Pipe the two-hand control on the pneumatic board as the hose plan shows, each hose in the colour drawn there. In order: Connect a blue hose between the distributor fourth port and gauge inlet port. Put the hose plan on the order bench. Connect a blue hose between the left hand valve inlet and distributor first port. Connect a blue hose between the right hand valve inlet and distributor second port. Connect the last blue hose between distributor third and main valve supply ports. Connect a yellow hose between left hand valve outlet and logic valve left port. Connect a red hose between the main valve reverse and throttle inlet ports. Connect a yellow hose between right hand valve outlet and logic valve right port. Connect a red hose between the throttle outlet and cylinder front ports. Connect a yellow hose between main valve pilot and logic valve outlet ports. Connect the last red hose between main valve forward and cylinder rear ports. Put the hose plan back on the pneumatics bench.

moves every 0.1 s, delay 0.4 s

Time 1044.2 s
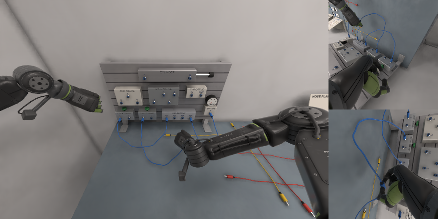C538 R534622338551571549425509566004t517531606i519555608m507545563r490543557l478542551e599554301 L420574354469562572414450506013t517473607i517433608m506457574r490459566l479461560e377542260 E500537

hold
hold
R501499499
R501499500
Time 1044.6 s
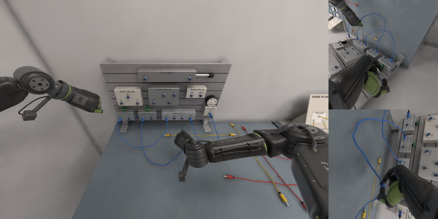C538 R534622337551571548425509566004t517531606i519555608m507545563r490543557l478542551e602566298 L420575354469562572414450506013t517473607i517433608m506457574r490459566l479461560e376542259 E500537

R500498502500498500500
R498497505500495500500
R496495508500492500500
R495495511500490500500
R494494513500489500500
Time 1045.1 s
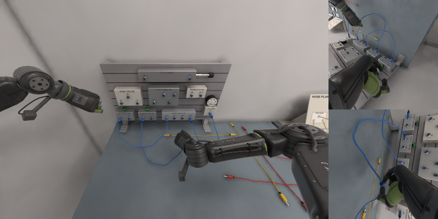C538 R534622338551571549425509565004t517531606i519555608m507545563r490543557l478542551e602565298 L420575354469562572414450506013t517473607i517433608m506457574r490459566l479461560e377542259 E500537

R493493514500488500500t501502499i500496497
R493493514500487500500r500500499
R493493515500487500500
R493494514500488500500t500503498i501495497
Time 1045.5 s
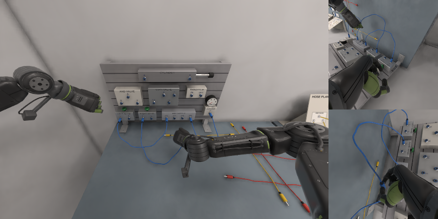C538 R532621341546571554418509557004t517531606i519555608m507545563r490543557l478542551e604563297 L420575354469562572414450506013t517473607i517433608m506457574r490459566l479461560e377542259 E500537

R493494514500488500500t499504498i501494497m500500499
R494494514499488500500t499505497i501493496
R494495514498487500500t499503497i501493496
R494496515498488501500t499502498i501494497r500501499
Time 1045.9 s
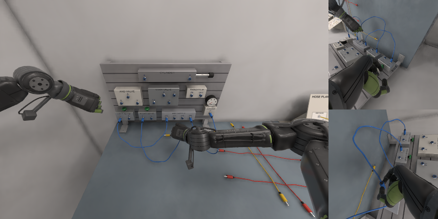C538 R528618349534571562409510539004t518531606i519555608m507545563r490543556l478542551e605560296 L420575354469562572414450506013t517473607i517433608m506457574r490459566l479461560e376542259 E500537

R494498516497488501500t499500498i501494497
R495499516496488501500i501495497
R495498516495489501500
R495498515496490501500t500503498i501495497
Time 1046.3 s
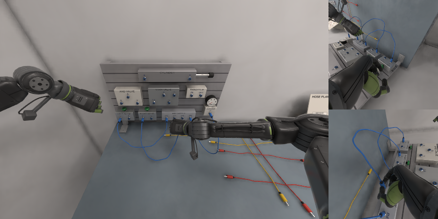C538 R524617356523572566403511522003t518532606i518556608m507545563r490543556l478542551e605556296 L420575354469562572414450506013t517473607i517433608m506457574r490459566l479461560e376542259 E500537

R496497513497491501500t500502499i501496498
R498498509498493500500m500500501r500500501
R499497506498495500500t499501499
hold
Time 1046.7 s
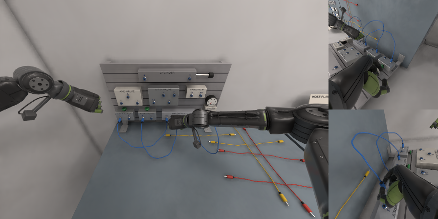C538 R521617363511576564401511505004t518531606i519555608m507545562r490543556l478542551e602549298 L420575354469562572414450506013t517473607i517433608m506457574r490459566l479461560e376542259 E500537

hold
R501500498
hold
hold
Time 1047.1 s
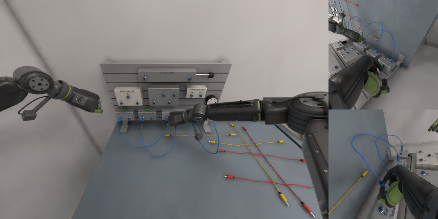C538 R519616367505578562401511495004t518531606i519555608m507545563r490543556l478542551e596542300 L420575354469562572414450506013t517473607i517433608m506457574r490459566l479461560e377542259 E500537

R500499500
R500498501499500500500
R500498503498500500500
R500498505497500500500
R501499505497499500500
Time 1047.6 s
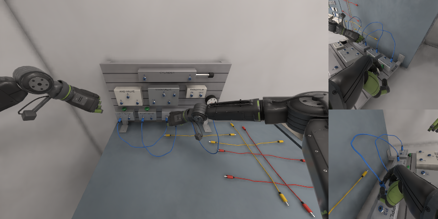C538 R519616367505578562401510495004t517531606i519555608m507545563r490543557l478542551e596542301 L420575354469562572414450506013t517473607i517433608m506457574r490459566l479461560e376542259 E500537

R501499504498499501500
R501498503498500501500
R501498502
R500498501
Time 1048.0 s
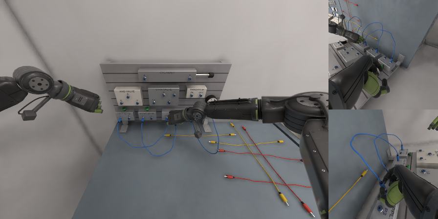C538 R519616369505580560401510495004t517531606i519555608m507545563r490543557l478542551e595543301 L420575354469562572414450506013t517473607i517433608m506457574r490459566l479461560e376542259 E500537

R501499501
R501499501
R501499501
R501499501
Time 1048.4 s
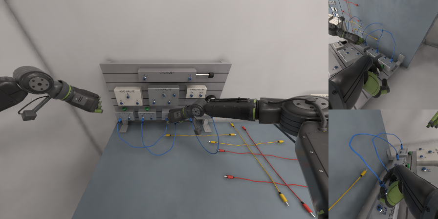C538 R519616371504582557401510494004t517531606i519555608m507545563r490543557l478542551e595545302 L420575354469562572414450506013t517473607i517433608m506457574r490459566l479461560e376542259 E500537

R501499501
R501499502
R500499502
R501499502
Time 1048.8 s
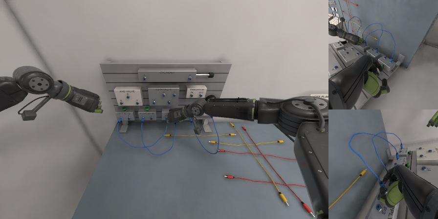C538 R519616372504582557401510494004t517531606i519555608m507545563r490543557l478542551e595546302 L420575354469562572414450506013t517473607i517433608m506457574r490459566l479461560e376542259 E500537

R501499502t500503498i501495497
Rt500504498i501494497r500500499
R501499499t499505497i501493496m500500499
Rt499505497
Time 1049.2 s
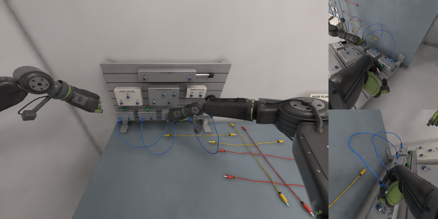C538 R519616373504582557401510494004t518531606i519555608m507545563r490543557l478542551e594547303 L420575354469562572414450506013t517473607i517433608m506457574r490459566l479461560e376542259 E500537

hold
hold
hold
hold
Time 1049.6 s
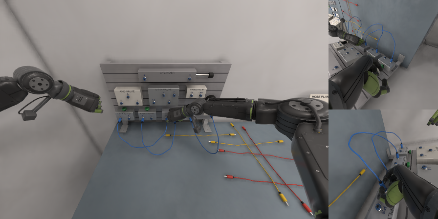C538 R519616374504582557401510494003t519532607i519555608m507545563r490543556l478542551e594547303 L420575354469562572414450506013t517473607i517433608m506457574r490459566l479461560e376542260 E500537

Rt499506495i502489494m500500501
R501498500t500512492i504484490
R501498501t500515490i504483488
R501498502t500517489i504480487
R501499503
R501499504m500500499
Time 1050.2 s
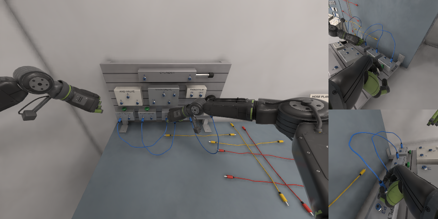C538 R519616373504582557401510494003t518533607i519556608m507545563r490543556l478542551e594547303 L420575354469562572414450506013t517473607i517433608m506457574r490459566l479461560e376542259 E500537

R501499504
R501499504
R501499505
R501499506
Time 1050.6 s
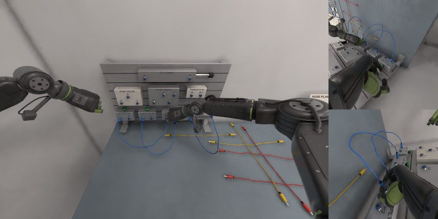C538 R519616374504582557401510494003t519533607i519556608m507545563r490543556l478542551e594547303 L420575354469562572414450506013t517473607i517433608m506457574r490459566l479461560e376542260 E500537

R501500506
R501500506
R500500507
R500500507
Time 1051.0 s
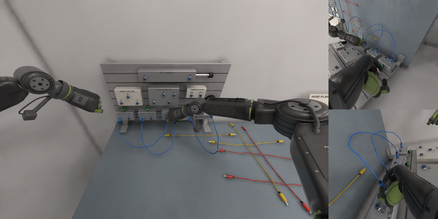C538 R519616375504582557401510494002t519533607i519555608m507545562r490543556l478542551e593548304 L420575354469562572414450506013t517473607i517433608m506457574r490459566l479461560e377542260 E500537

R501500508
R501500508
R501500509t500518489i504481487
R501500509
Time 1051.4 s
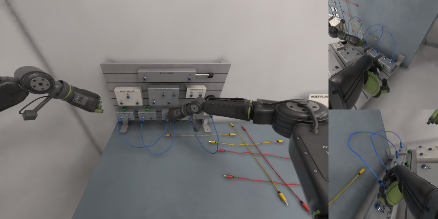C537 R519616376504582557401510493002t520533607i519555608m507545562r490543556l478542551e593549304 L420575355469562572414449506013t517473607i517433608m506457574r490459566l479461560e376542261 E500537

R501500501500500500500
R501501500
hold
hold
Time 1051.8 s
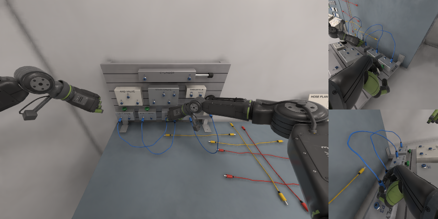C537 R519615377504582557401510493002t521533607i519555608m507545562r490543556l478542551e593549305 L420575355469562572414450506013t517473607i517433608m506457574r490459566l479461560e376542261 E500537

hold
hold
R501501500t498514492i503485491
R501501499t499505497i501495497
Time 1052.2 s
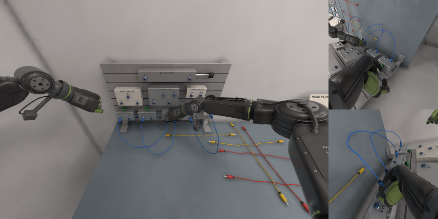C538 R519615376504582557401510493002t522533607i519555608m507545562r490543556l478542551e593549303 L420575354469562572414450506013t517473607i517433608m506457574r490459566l479461560e377542260 E500537

Rt500499500i500501500
R501501499501500500500t500496501i499503500
R501502498503500500500t500494501i499505500
R501502496505500501500t498494500i499509499m500499505r500498503l500499501
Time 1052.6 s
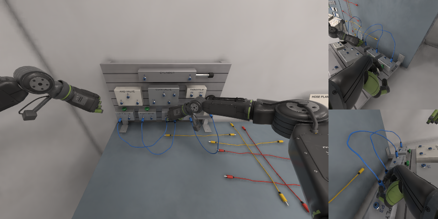C538 R519615376504582557401510493002t522533607i519555609m507545562r490543556l478542551e593549304 L420575354469562572414450506013t517473607i517433608m506457574r490459566l479461560e376542260 E500537

R501501495505501502500t496497499m500499506r500497504l501498505
R502501494505501502500t496503499i499507500m500501507r500499505l500499504
R501502494506500501500m500500506r500499503l500499503
R500502495505500501500m500500505r500500502l500500502
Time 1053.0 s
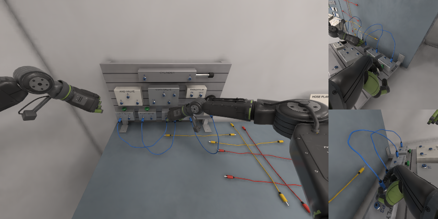C538 R519616375504581559401510494009t522528608i518559608m507545562r490543556l478542551e594548303 L420575354469562572414450506013t517473607i517433608m506457574r490459566l479461560e376542259 E500537

R499501497503500501500m500499504r500500502
Rr500500502l500500502
Rr500500502
Ri500501501r500500502l500500502
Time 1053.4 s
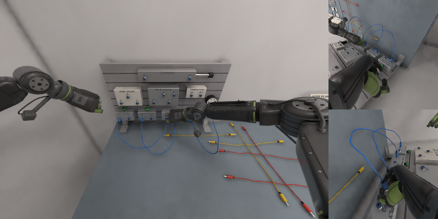C538 R519616374502576565400507495010t518529607i518565607m507544571r490541561l478540556e595546302 L420575354469562572414449506013t517473607i517433608m506457574r490459566l479461560e376542259 E500537

Rr500500502
R500498499i500500501r500500502l501499502
R500497499t500504500i500496500
Ri500495500
Ri501495500
Rt500498500i501495500
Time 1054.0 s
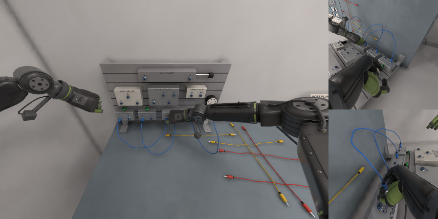C538 R519617374502575566400507495009t518530607i518565608m507544574r490541564l478540559e596546301 L420575354469562572414450506013t517473607i517433608m506457574r490459566l479461560e376542259 E500537

Ri501495500
Ri501495500
Rt501507497i501495497m500500499r500500499l500500499
Rt501515493i502490493m500500497r500500497l500500497
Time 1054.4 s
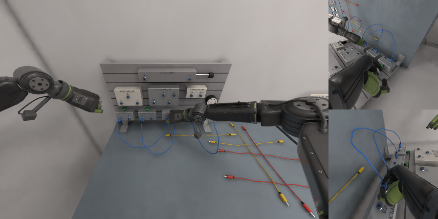C538 R519616373502575566400507495005t518532607i518561608m507544574r490541566l479539560e596546301 L420575354469562572414450506013t517473607i517433608m506457574r490459566l479461560e376542259 E500537

Rt502520489i503486489l501500497
Rm500500497r500500497
Rt502519490i503484490m500500497r500500497l501501497
Rt502514493i503487492m500500497
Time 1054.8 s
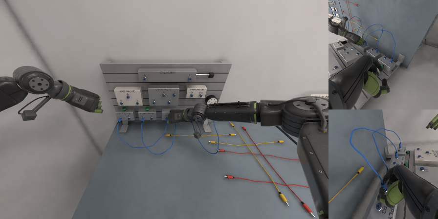C538 R519616374502575566400507495004t518530607i519556608m507544574r490541566l479539560e596546301 L420575354469562572414450506013t517473607i517433608m506457574r490459566l479461560e377542259 E500537

Rt501509496i502491495m500500497r500500497
Rt501508496i502492495m500500497r500500497l500500498
Rm500500497l500500498
Rm500500497r500501497l500500498
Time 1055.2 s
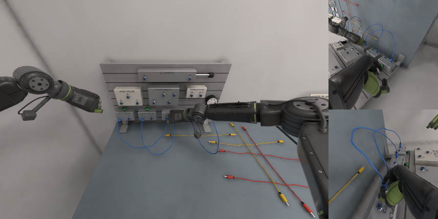C538 R519617373502575566400507495001t518534606i519557608m507544570r490540562l479539556e596546301 L420575354469562572414450506013t517473607i517433608m506457574r490459566l479461560e376542259 E500537

R500499499
R500499500m500501498l500501499
R501498501
R501498501t500510495i501490494r499501499l500501499
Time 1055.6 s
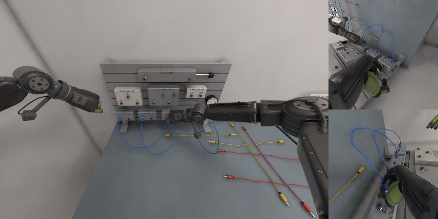C538 R519616374502575566400507495001t518534606i519557608m507544566r490540559l479540554e596546301 L420575354469562572414450506013t517473607i517433608m506457574r490459566l479461560e376542259 E500537

R501499502t500512494i501488493l500501499
R500499503t501514493i502486492r499501499
R500498503t501515492i502485491r500501499
R500499502t501517491i498485490
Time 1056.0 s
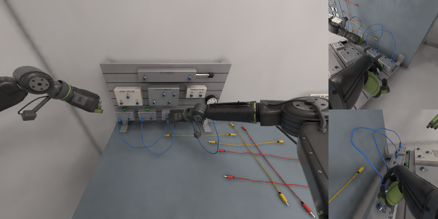C538 R519616374502575566400507495002t519534606i519557608m507545563r490541557l479541552e596546302 L420575354469562572414450506013t517473607i517433608m506457574r490459566l479461560e376542259 E500537

R500499504i501483489r500501500
R501497505
R501497505
R501497506
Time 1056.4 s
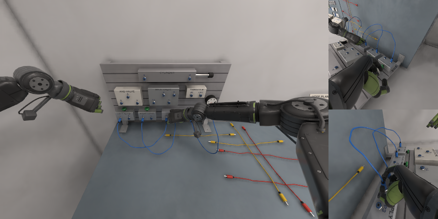C538 R519616375502575566400507495001t519534605i521556607m507545563r490542556l478542551e595546302 L420575354469562572414449506013t517473607i517433608m506457574r490459566l479461560e376542260 E500537

R501497507
R501497507
R501497507
hold
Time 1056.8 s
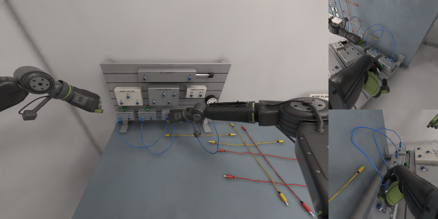C538 R519617375502575566400507495001t520534605i519556607m507545563r490543556l478542551e595547303 L420575354469562572414450506013t517473607i517433608m506457574r490459566l479461560e377542260 E500537

R501496508
hold
R501497508
R500498500
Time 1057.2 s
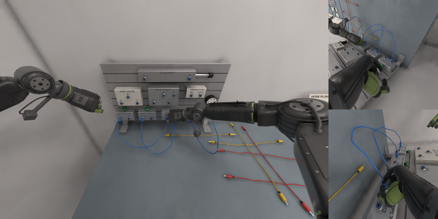C538 R519617376502575566400507495001t520535605i519556607m507545563r490543556l478542551e595547303 L420575355469562572414449506013t517473607i517433608m506457574r490459566l479461560e376542261 E500537

R500498499500501500500
hold
hold
hold
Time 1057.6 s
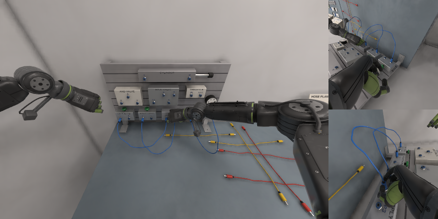C537 R519617376501575566400507494001t520535605i520556607m507545563r490543556l478542551e595548303 L420575355469562572414449506013t517473607i517433608m506457574r490459566l479461560e376542261 E500537

hold
R500497500501501500500
R500497499
R500497498
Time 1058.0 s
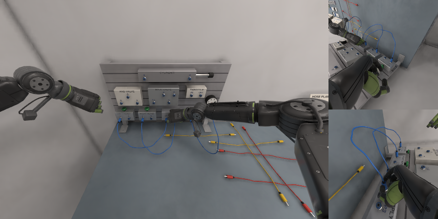C538 R519617375502575566400507495001t519535605i519556608m507545563r490543556l478542551e595547302 L420575354469562572414450506013t517473607i517433608m506457574r490459566l479461560e376542260 E500537

R500497497
hold
R500497496t500513493i502487491m500500499
Rt500508496i501491494r500501499l500501499
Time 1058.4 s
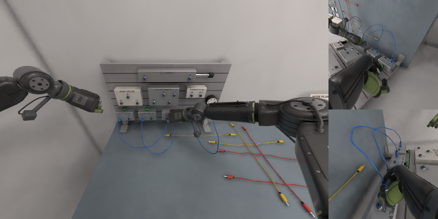C538 R519617375502575566400507495001t519535605i519556608m507545563r490543556l478542551e595546302 L420575354469562572414450506013t517473607i517433608m506457574r490459566l479461560e376542259 E500537

R500497495
R499497495t501510495i502489493
R499497495t502512494i503487492l500500501
Rt502514492i503485490r500499500
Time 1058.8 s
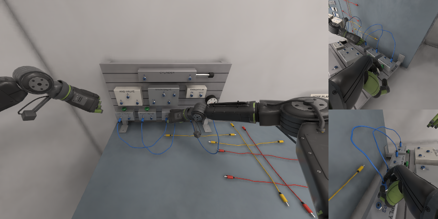C538 R519616375502575567400507495001t519535605i519556608m507545563r490543556l478542551e595546301 L420575354469562572414450506013t517473607i517433608m506457574r490459566l479461560e376542259 E500537

Rt502516491i503484489
Rt502518490i504483488
hold
Rt502514492i503486491
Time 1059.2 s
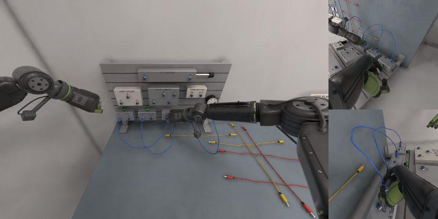C538 R519616374502575567400507496001t518534606i519557608m507545562r490544555l478543550e596546301 L420575354469562572414450506013t517473607i517433608m506457574r490459566l479461560e376542258 E500537

R500498496t501505498i501495498
R500498497t500499500i500501500
Rt500496501i499503499
Rt500495501i499505499
R500499498t500493500i499508498m500499505r500498504l501498503
Rt499494500m500499506r500499504l501497504
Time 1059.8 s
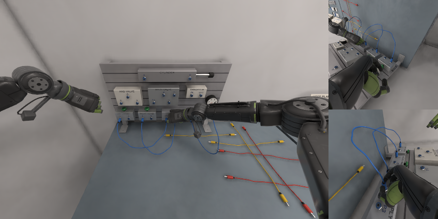C538 R519616374502575567400507495002t518534606i518557609m507545562r490543555l478542551e596546301 L420575353469562572414450506013t517473607i517433608m506457574r490459566l479461560e376542258 E500537

Rt499499499m500500506r500498507l500499504
Rt499502499m499500506r500499504l501498503
Rt500503499i499503501m499500506l501498503
Ri499503502r500500502l501499503
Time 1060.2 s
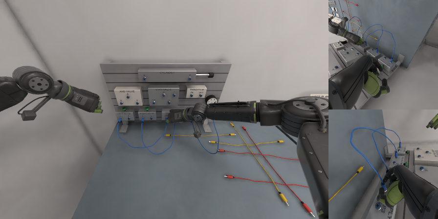C538 R519616374502575567400507495011t518527607i518563607m507544565r490542557l478541552e596546302 L420575354469562572414450506013t517473607i517433608m506457574r490459566l479461560e376542259 E500537

R499498498m500500502r500500502l500501503
R499491497m500500501r500500502l500500501
R499482495r500500502l500500501
R503473489i500500499r500500502
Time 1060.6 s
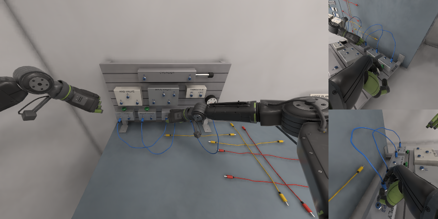C538 R519616374502575567400507495011t517528606i518564607m506544571r490540562l479539556e595546301 L420575354469562572414449506013t517473607i517433608m506457574r490459566l479461560e376542259 E500537

R509467481501501499500i500498499
R516465474502501499500
R521467469502501499500e526480476
R523468467502501499500i500499500
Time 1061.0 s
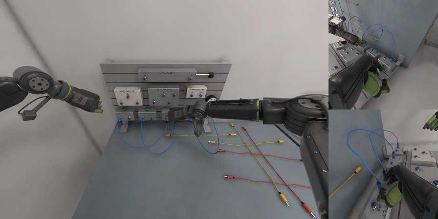C538 R519611373502575567400507495011t517529606i517567609m506544574r490540565l479539559e596544301 L420575354469562572414450506013t517473607i517433608m506457574r490459566l479461560e377542259 E500537

R522467467502502499500
R521465472502501500500
R521462479503500501500
R521459486504500502500
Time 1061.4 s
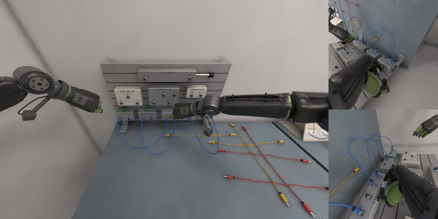C538 R526596362504572569400508497011t517529606i517566608m506543574r490540566l479539559e606536293 L420575354469562572414450506013t517473607i517433608m506457574r490459566l479461560e376542259 E500537

R522457491504500502500e517493473
R523455493505500502500
R523455493505500502500
R522455492505500503500
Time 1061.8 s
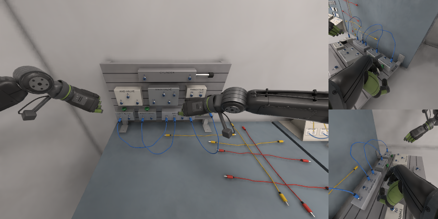C538 R535581352504569572400508498011t517529606i517565608m506543574r490540566l479539559e617531280 L420575354469562572414450506013t517473607i517433608m506457574r490459566l479461560e376542260 E500537

R522454492505499503500e512502478
R522454492506499503500
R522455492506500503500
R521456492505500502500
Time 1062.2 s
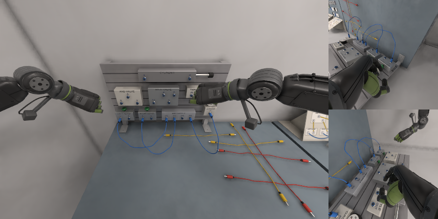C538 R543564350502564576400505499011t517529606i517565608m506543574r490540566l479539559e625530268 L420575354469562572414450506013t517473607i517433608m506457574r490459566l479461560e376542260 E500537

R521455493505500502500
R521455493505500503500e503498489
R522455493505499503500
R521455493505499502500
